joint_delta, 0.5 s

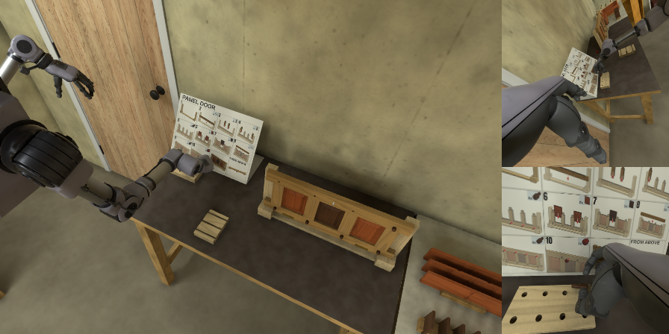R joints 14 -4 68 7 -41 28, 581 -184 42, 13 46 -88, 93 -36 -5, 13, tips 15 26 109, 23 66 110, 5 44 74, -11 40 66, -27 38 59. L joints 22 41 107 -107 96 143, 440 260 374, 0 1 -100, -50 87 1, 96, tips 15 12 123, 26 -105 124, 5 -106 125, -16 -106 122, -40 -102 103. Torso joints 730. Base. Camera -194 -817 1141, 60 29 -74, 45 -89 2

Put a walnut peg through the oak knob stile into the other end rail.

R502501486502513501501t500500500i500500500m500500500r500500499l500500500 B500500500
